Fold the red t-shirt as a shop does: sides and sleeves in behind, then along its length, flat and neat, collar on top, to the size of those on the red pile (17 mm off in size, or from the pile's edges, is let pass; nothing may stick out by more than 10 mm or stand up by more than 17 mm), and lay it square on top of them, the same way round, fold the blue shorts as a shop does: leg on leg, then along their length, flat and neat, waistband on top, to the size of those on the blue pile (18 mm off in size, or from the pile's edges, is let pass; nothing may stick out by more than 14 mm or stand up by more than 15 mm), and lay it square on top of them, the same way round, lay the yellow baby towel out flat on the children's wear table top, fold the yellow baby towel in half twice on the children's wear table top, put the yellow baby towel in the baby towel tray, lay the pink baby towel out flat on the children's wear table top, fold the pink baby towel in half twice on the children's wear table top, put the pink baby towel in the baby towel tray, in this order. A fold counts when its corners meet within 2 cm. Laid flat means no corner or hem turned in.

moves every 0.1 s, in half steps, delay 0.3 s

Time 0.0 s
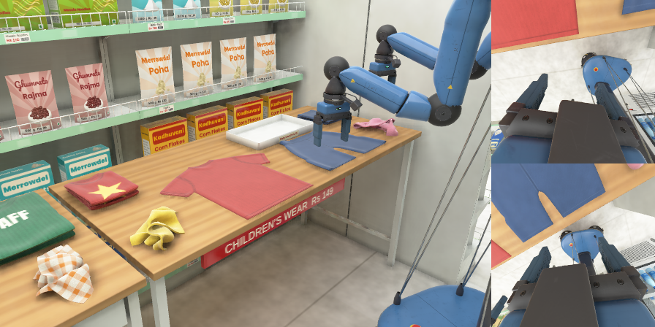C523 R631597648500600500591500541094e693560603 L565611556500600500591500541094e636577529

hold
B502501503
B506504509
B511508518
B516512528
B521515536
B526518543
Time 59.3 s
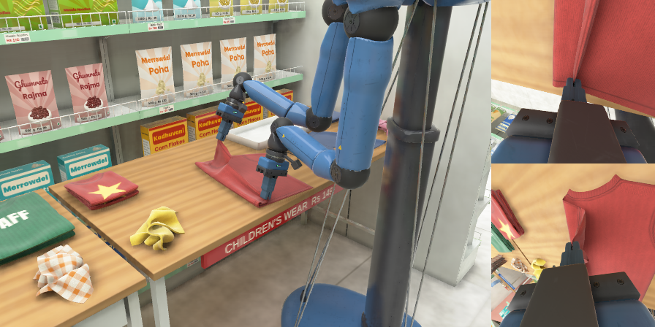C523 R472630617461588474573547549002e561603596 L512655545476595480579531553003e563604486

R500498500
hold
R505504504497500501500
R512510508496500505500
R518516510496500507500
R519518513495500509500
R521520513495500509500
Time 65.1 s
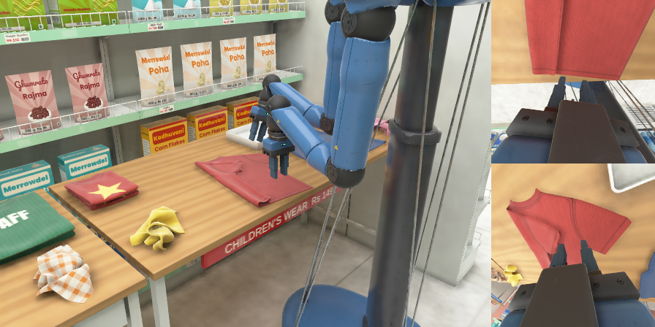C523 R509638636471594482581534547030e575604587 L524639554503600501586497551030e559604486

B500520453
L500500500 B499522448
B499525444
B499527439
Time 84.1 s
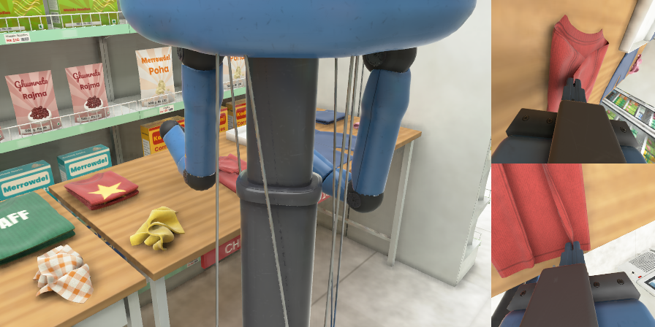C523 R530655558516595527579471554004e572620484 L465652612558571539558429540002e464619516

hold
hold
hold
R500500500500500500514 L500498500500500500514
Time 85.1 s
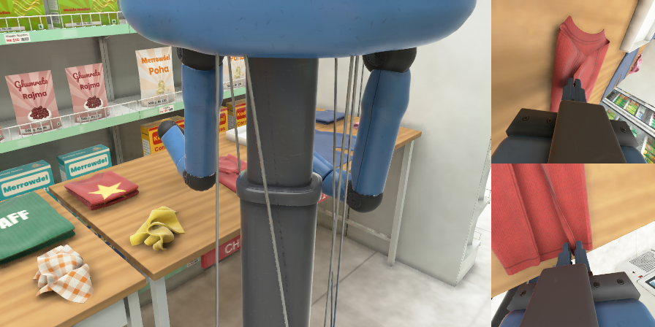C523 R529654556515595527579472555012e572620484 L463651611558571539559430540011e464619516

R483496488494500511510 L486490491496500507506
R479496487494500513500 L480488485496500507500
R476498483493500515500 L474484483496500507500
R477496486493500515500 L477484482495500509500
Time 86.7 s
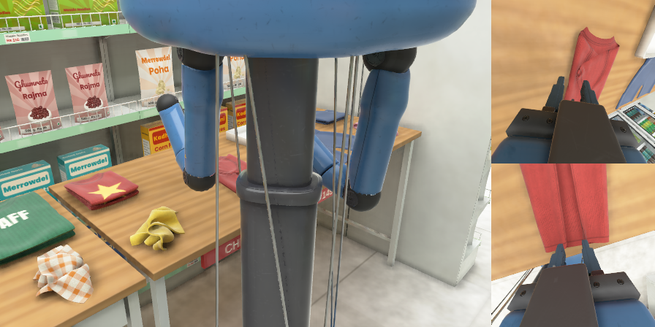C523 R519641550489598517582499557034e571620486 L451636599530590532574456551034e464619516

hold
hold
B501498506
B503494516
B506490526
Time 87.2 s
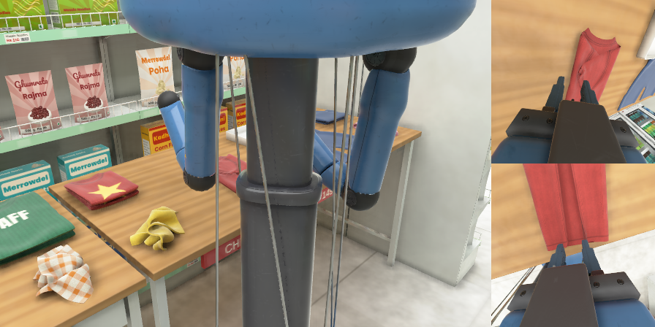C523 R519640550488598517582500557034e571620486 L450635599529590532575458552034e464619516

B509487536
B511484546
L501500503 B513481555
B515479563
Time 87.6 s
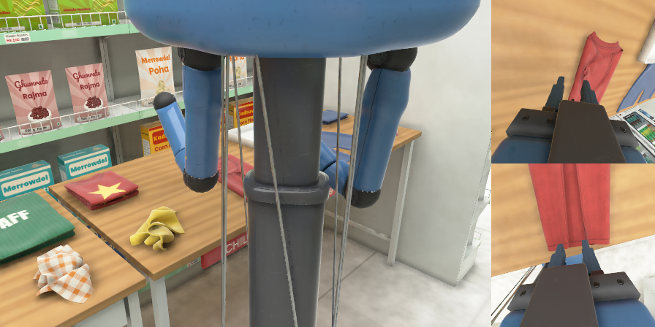C523 R517640552487598516578500563034e574620492 L445635594526590534570458557034e465619513

B516477568
B517476573
B518475576
B519474576
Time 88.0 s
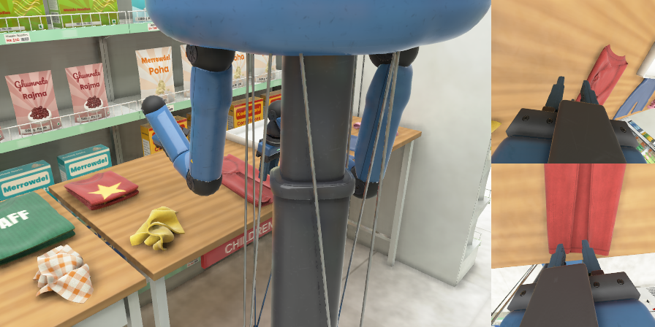C523 R512640555484598513564500577034e579620507 L433635583519590538558458570034e468619507

B518474575
B518475573
B517477570
B515479564
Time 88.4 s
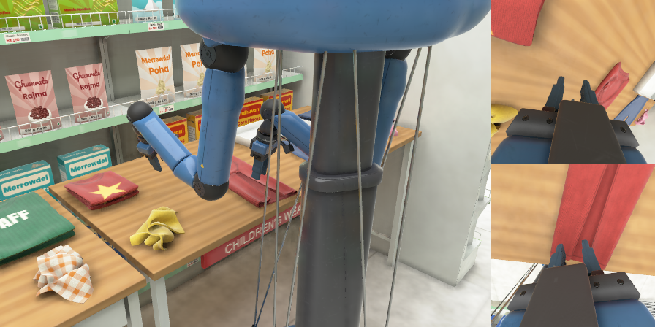C523 R504640557481598509542500591034e582620526 L421635564508590542538458582034e474619500

B513481557
B511483550
B509486540
B507490529
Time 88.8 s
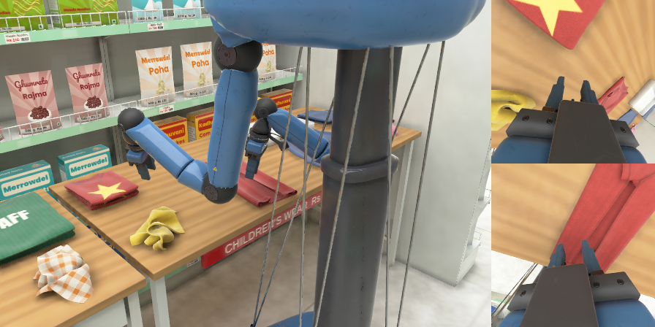C523 R498640558480598505524500597034e580620543 L415635548500590543521458588034e480619496

B504494519
B501497508
hold
hold
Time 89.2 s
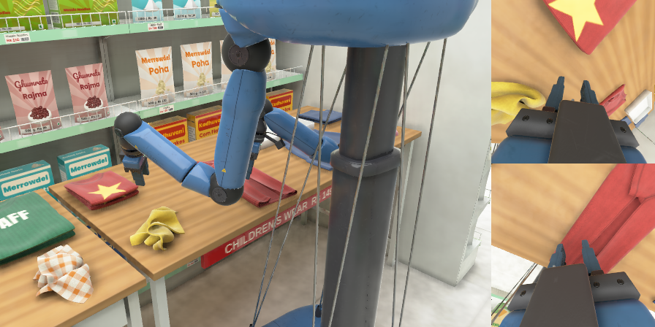C523 R496640558480598503516500599034e578620551 L414635542497590543514458590034e483619494

hold
hold
hold
R500492500e500492500 L500492500e500492500
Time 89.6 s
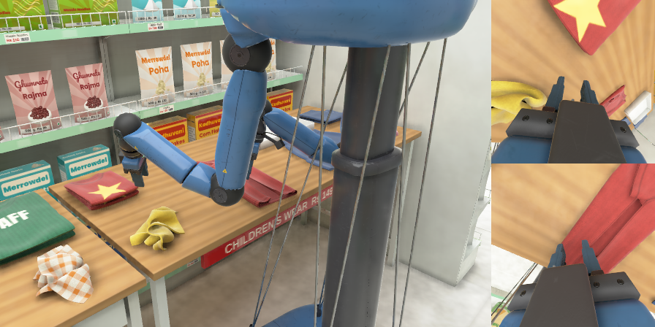C523 R496640557480598503516500599034e578620551 L414635541497590543514458590034e483619494

R500478500e500478500 L500478500e500478500
R500462500e500464500 L500462500e500464500
R501452498e497458501 L501452498e497458501
R500448500e496458501 L501448498e496458501
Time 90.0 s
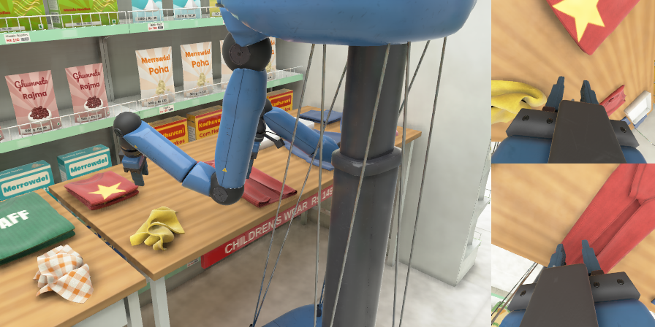C523 R496638557480598503516500599034e578618551 L414633542497590543514458590034e483617494

R500452500e496460501 L500452500e497460501
R500458500e500460500 L500458500e500460500
R500460500e502460501 L500460500e500460500
R500462500e502460501 L500462500e500460500
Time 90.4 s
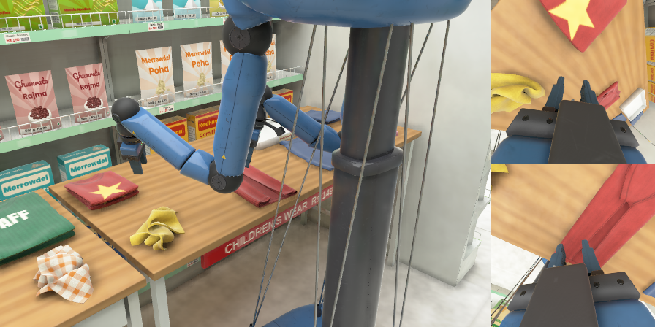C523 R496626557480598503516500599034e577609551 L414621541497590543514458590034e482608494

R502468501e504460499 L500466500e503460499
R502478501e509466499 L502478501e507466498
R500492500
hold
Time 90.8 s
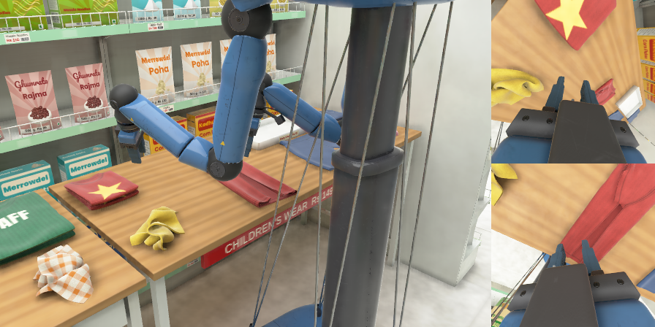C523 R496618557480598503516500599034e578600551 L414614541497590543514458590034e482599494

hold
hold
hold
R504500501500498500500 L508502501499506504500
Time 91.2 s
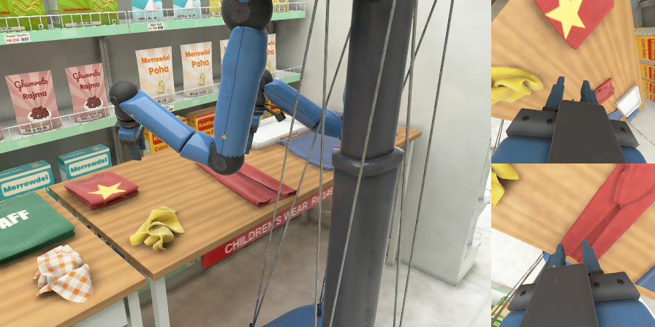C523 R496618557480598503516500599034e578598551 L414613542497590543514458590034e483597494

R509504505502496501500 L517504499498514506500
R512506508502496501500 L522506499497516508500
R512506508503494499500 L523506499497518509500
R512506508503494499500 L525508500497520509500
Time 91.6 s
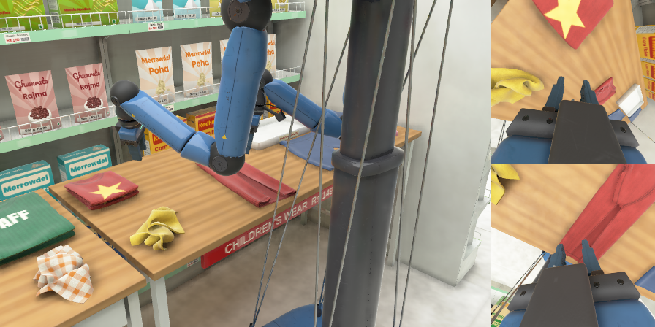C523 R497618558480598504515499599034e579598551 L416614542497591542520459589034e485597493

R510506508504494499500 L525510500497520509500
R512506508504494501500 L527510501495520509500
R514508509502494501500 L530512499494522511500
R514510509503492499500 L532510500496524513500
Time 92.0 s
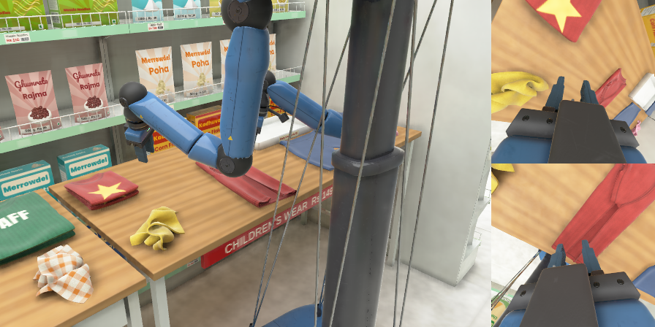C523 R500620560480598505509497600034e582598551 L422616542496591540538464585034e490598492

R514508509504492499500 L534510501496526511500
R516508510504492499500 L535512501496528511500
R516510508504492499500 L535512501496528513500
R516510508504492499500 L538512500493528515500
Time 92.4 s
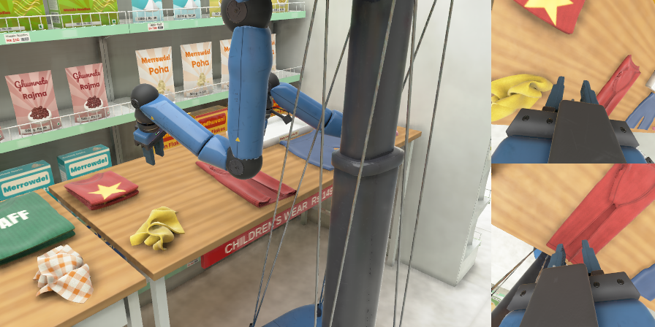C523 R502622562480598506504495600034e586598550 L428618542495592538554470579034e496598490

R518510508504492499500 L540514499493530515500
R518510508504490499500 L542514499496532513500
R519510506504490499500 L542512499496532513500
R519510506504490499500 L544514500495532515500
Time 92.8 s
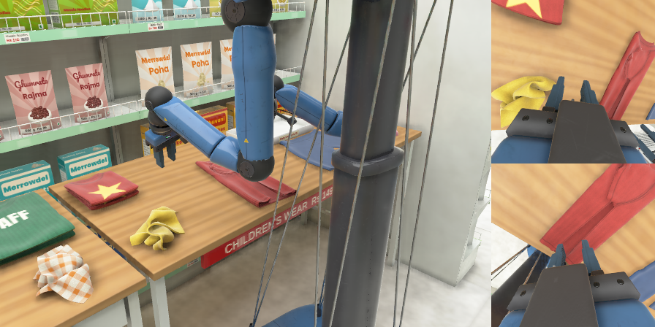C523 R507624564480598508497491600034e591598550 L438621542493594535575482563034e504598485

R517510506504490499500 L546514501494532517500
R517512506504490499500 L546512501494532517500
R518512504506490502500 L546512503495534515500
R518512504506490500500 L546514503494534513500
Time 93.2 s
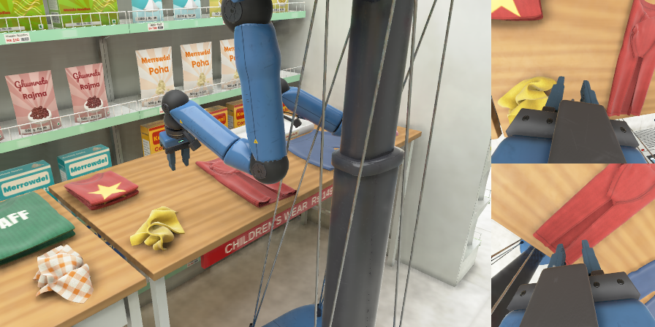C523 R511627565480597510489488599034e596598549 L448625542490594532590495543034e512596478

R518510504504490499500 L546514501494532511500
R516510501504490499500 L548514501495532509500
R515512501504490499500 L548514501494534506500
R517512499503490499500 L549514500494534504500
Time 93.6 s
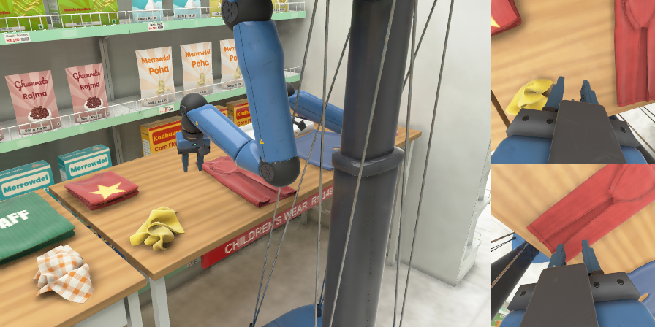C523 R514629566479597512482484597034e602597548 L457627542489594531598505521034e517594469

R517512499501488498500 L549514500494532504500
R517512499499488496500 L548512501492532504500
R518512498499488496500 L548512501493532502500
R516510497499488496500 L546512501495530503500
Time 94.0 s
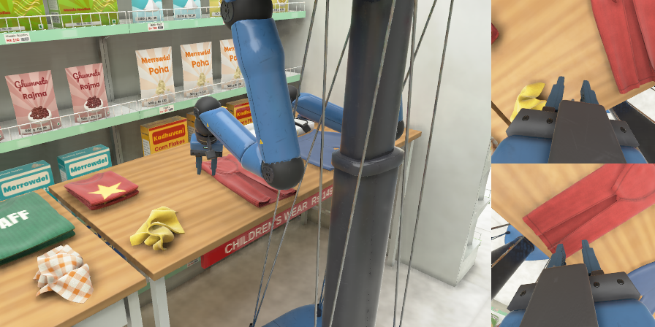C523 R518632566478597512474483595034e607596547 L468630542492595529599510495034e517592461

R516510497499490496500 L546512501494530504500
R516510495499490497500 L546512501494530504500
R517510493501488498500 L546512501495530503500
R516508495501488496500 L544512500495528503500
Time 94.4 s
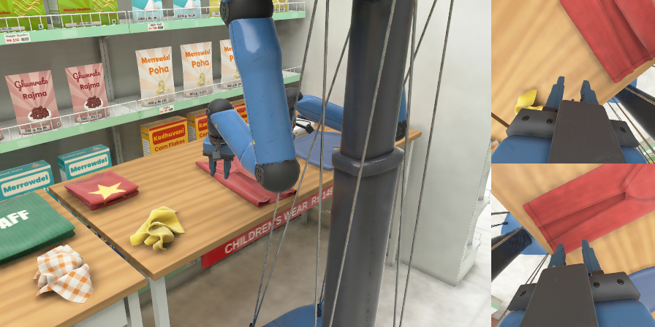C523 R521634566481598509465484592034e609595546 L478633543495597525595512471034e512590455

R516508495499490496500 L542510501495526503500
R515508494499492497500 L542508501495526503500
R515508494499492497500 L539508503495526503500
R515508494499490497500 L537508502497524503500
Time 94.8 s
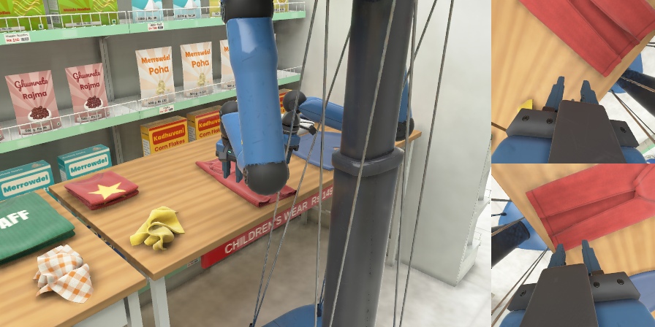C523 R525636564483598508457485589034e613594545 L488636543498598522586513450034e505590452

R513508494501490498500 L535508501497522503500
R511506493501492498500 L534508501495522503500
R511506493501494498500 L532506500496520501500
R511506493499494497500 L530506499497518501500
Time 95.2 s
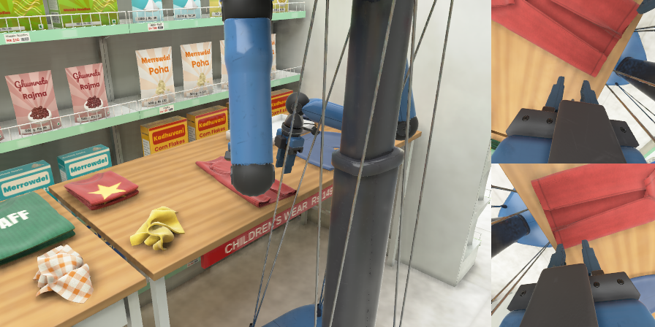C523 R528638563484598506450486586034e616593545 L497638543499598519574514435034e498591453

R511506493499494497500 L529506501497518503500
R508506494501494498500 L527506503497516501500
R508504496501494498500 L523504501497514501500
R505502497 L513502500
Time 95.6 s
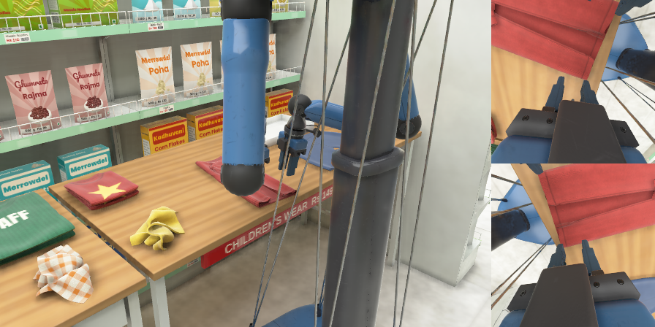C523 R531640561485599505445487583034e618592545 L504640543499599516562513423034e493591455

L504500499
hold
hold
R501506496 L501506498
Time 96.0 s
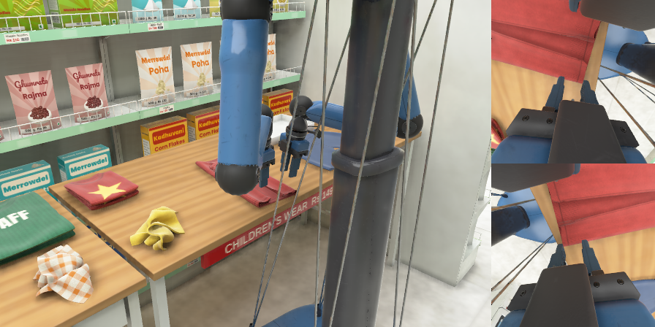C523 R532641561486599505443488582034e618592545 L507640544499599515559513420034e491592457

R502512494 L503514497
R504516495 L503518497498502499500
R504520495 L503520497
R502522494500502500500 L506524496
R502524494 L506526496
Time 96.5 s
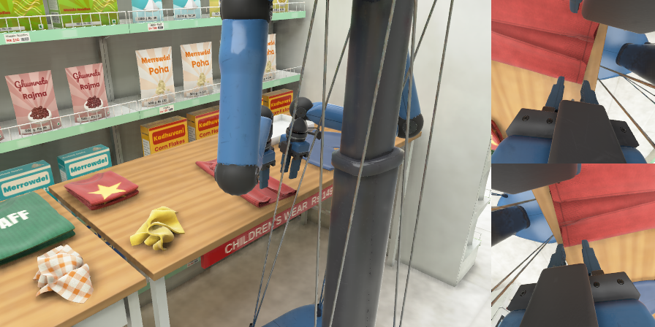C523 R532643560486599505443488582034e619592546 L507643543500599514558512420034e491592456

R502526494 L503526497
R501526496 L503526497501502498500
R503526499 L503526499
R502526501498502499500 L500526500
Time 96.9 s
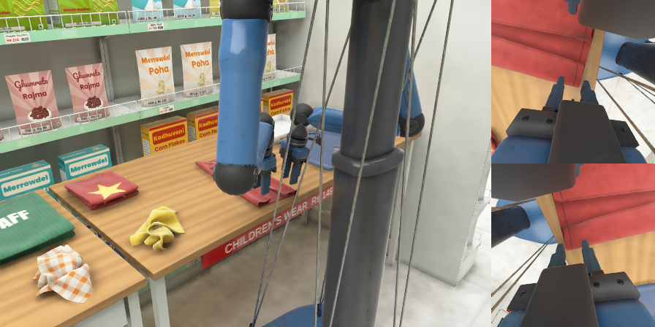C523 R533648559486599505444488582034e620591546 L508648542500599514558512419034e490592456

R500524500 L500526500
R498520499500500500500 L500522500
R500518500 L500518500
R500516500 L500516500
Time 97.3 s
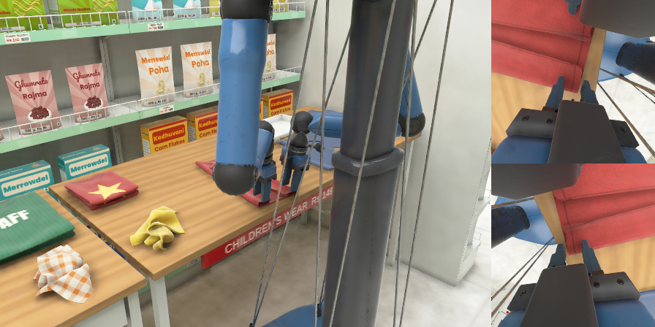C523 R533654559486599505445489583034e620591546 L508654542501599514557511419034e490591456

hold
L500502500
hold
hold
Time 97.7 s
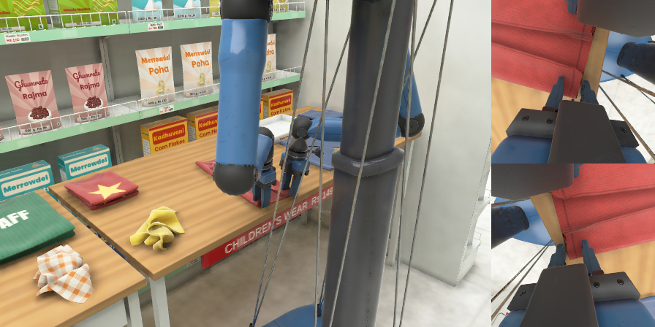C523 R533658558486599505445488582034e620592546 L508658542501599514557511419034e490592456

R500500500500500500494 L500500500500500500492
R499502502500500500491 L499500502
R499502504
R499500504 L499500504500500500490
R499500502500500500495
R497500501500500500490 L497500501500500500490
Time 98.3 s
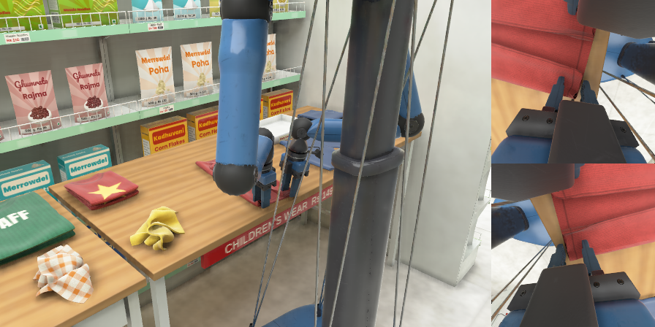C523 R533658559486599505445488582032e620592546 L508658542501599515557512419034e490592456

R497500503 L497500503500500500490
R499500504500500500497 L497500503500500500497
L499500502500500500493
R499500502500500500497 L499500502500500500497
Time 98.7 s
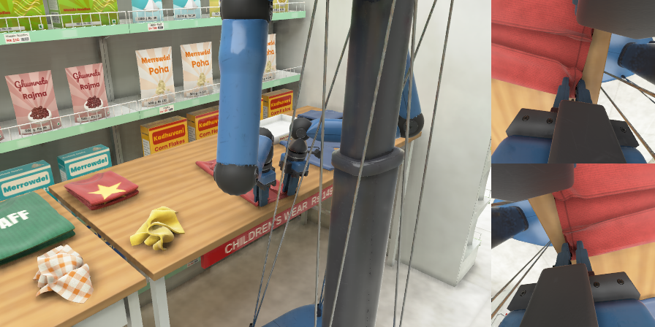C523 R532658559486599505445488582015e619592546 L508658543501599515557512419015e491592456

R499500504 L499502504500500500504
R499500504500500500497 L497502503
R497502503 L497502503500500500497
R497502503
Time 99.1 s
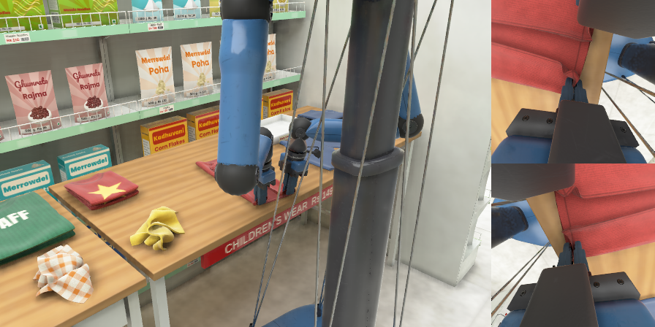C523 R532658560486599505445488582009e619592545 L508658543501599515557512419011e491592457

R499500504 L499500504
R499500504 L499500504499500502495
R497502503 L499502504
R497502503 L499504502
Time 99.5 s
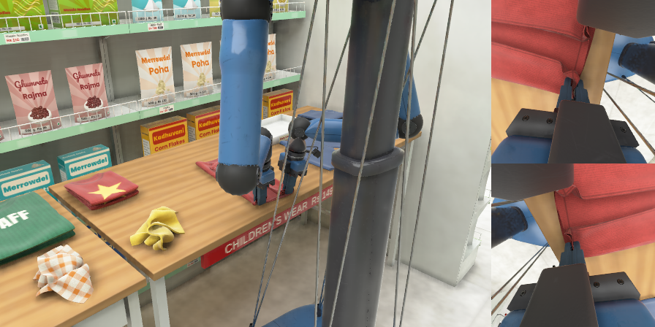C523 R532658560486599505445488582004e618592545 L507658544501599515557511419011e492592457

hold
hold
hold
R496492507502500501500 L494494506
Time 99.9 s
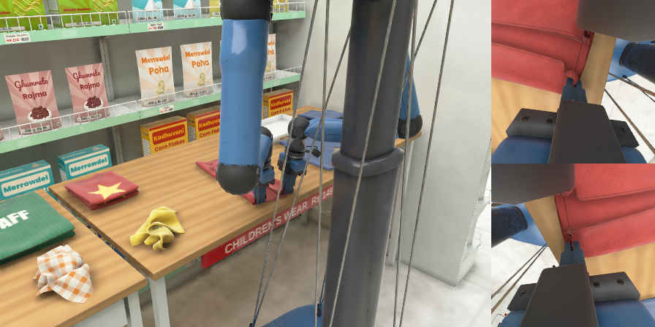C523 R531658561486599505444488582004e618592545 L507658545500599515557512419004e492592458

R492482512 L490484511502500501500
R489476513501500503500 L489478513
R489472515503500503500 L489474515504500501500
R488470517504502501500 L487470519
R487468519504502501500 L485468518503500503500
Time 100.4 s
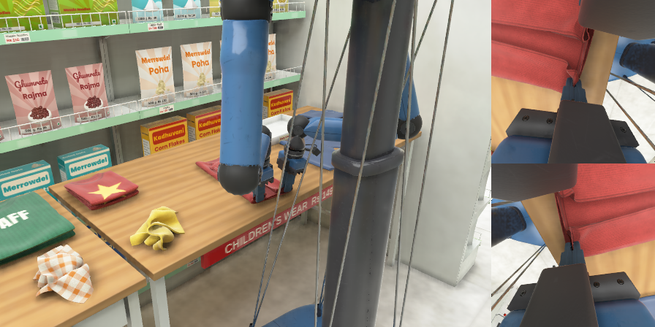C523 R530655563486599506445487582004e617593544 L506655546500599515557513419004e493593459

R484466522504500501500 L484464522503500503500
R483464526504500501500 L483464524503500503500
R482462528505500504500 L482464528503500503500
R482462528 L480462529503498503500
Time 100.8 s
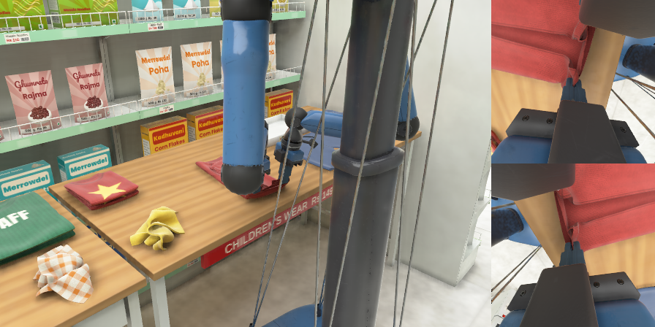C523 R527648567484598508445484582004e614594544 L503649550499598518557515419004e495594461

R480462529504500501500 L479460531505498504500
R477460530506502502500 L477462530505500504500
R477462532505502504500 L478462533503500503500
R477464532503500503500 L478464535503500503500
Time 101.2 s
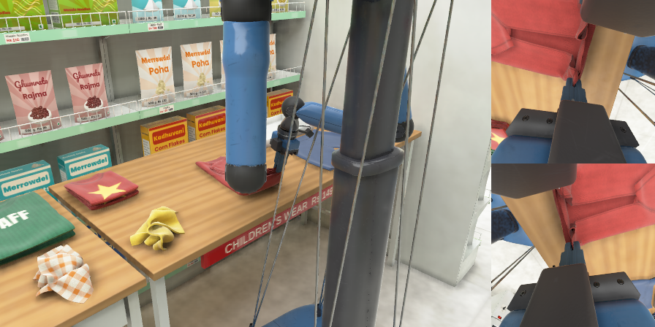C523 R523640573482598511446481582004e608595543 L498640556496598521557519420004e497595466

R476466534 L477466537503500503500
R475468536502500501500 L475470536
R475472536 L476474534
R475476536 L476476534
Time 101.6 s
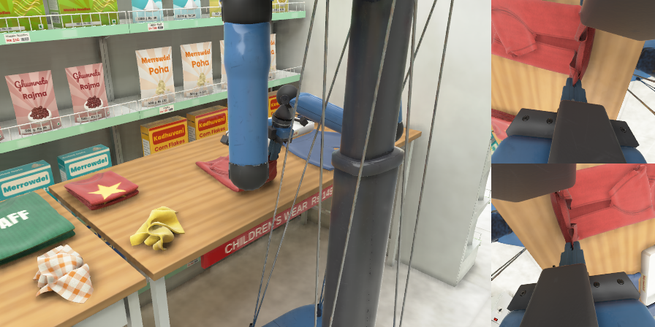C523 R518632580480597514447478581004e600597545 L493632564494597523557522421004e498597474

R475480536 L476478534
R478480535 L476480534
R479482531 L478484533498500499500
R480486529498500499500 L482486530
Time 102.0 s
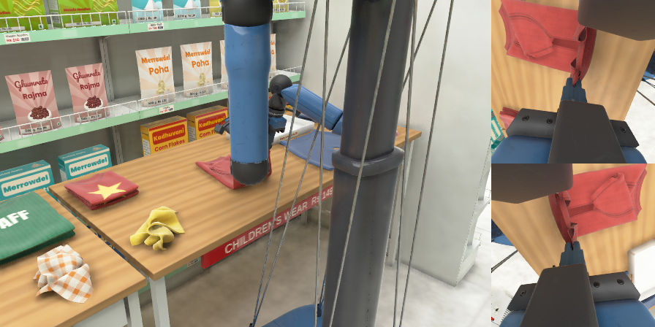C523 R512626588480597514447477581004e590598548 L488626572494597524557523421004e498598485

R483488526 L483488526
R485490520 L487490521
R492494512 L492496510
hold
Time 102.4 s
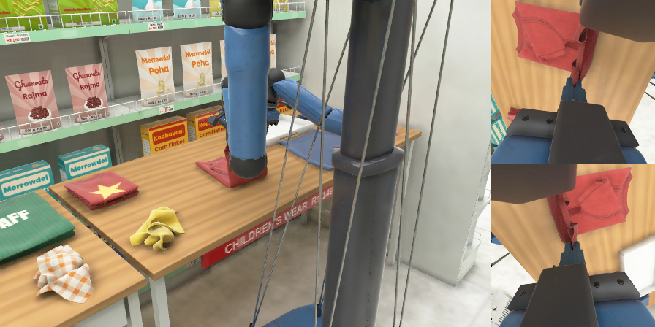C523 R508622595480597513446478582004e582598552 L483622579494597523557522421004e497598494

hold
hold
L500498500
hold
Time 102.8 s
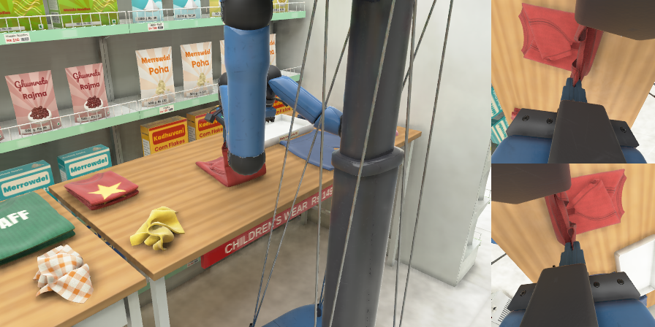C523 R506621597480597513446478582004e581598553 L482622581494597523557522421004e497598496

hold
R496502507499500497500 L496502507499500497500
R490506516 L489504515
R484508522496500499500 L484508522496500499500
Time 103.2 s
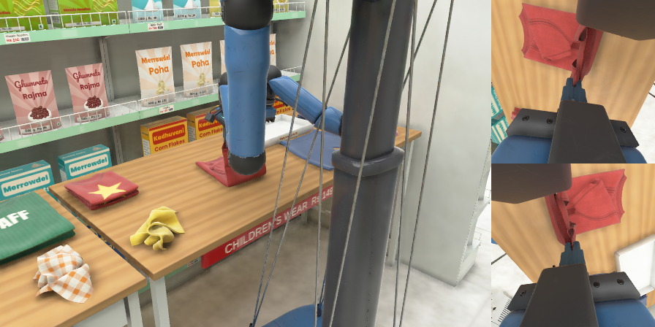C523 R506621597480597513446478582004e581598553 L482622581494597523557522421004e497598496

R481510525497500497500 L483508526494500498500
R480510529495500496500 L480510527495500496500
R479512531495498496500 L479514531497500497500
R479514531495498496500 L478514533495502496500
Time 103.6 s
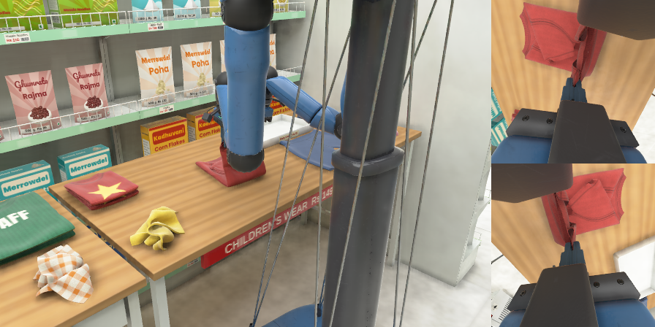C523 R503623602482598511446481582004e576597557 L479623585496598520557519420004e495597502

R478516533495500496500 L478516533495502496500
R476518534495500496500 L478518533495500496500
R476520534493500496500 L476520534493500496500
R476524534493500496500 L475522536493500496500
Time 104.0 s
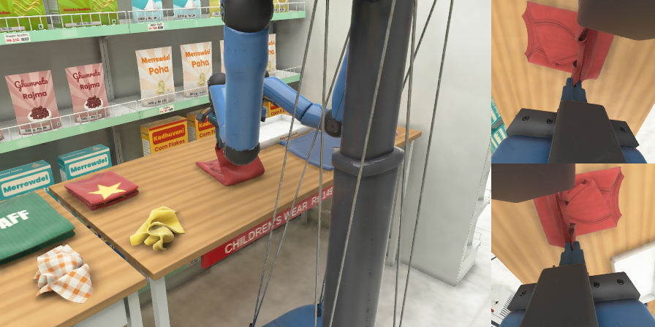C523 R498627610486599506445487582004e569595562 L473627594500599516557513419004e492595510

R476526534493498496500 L478524535493500496500
R478528533493498496500 L477528532493502496500
R479530531493500496500 L477530532493502496500
R479532531493500496500 L479530531493500496500
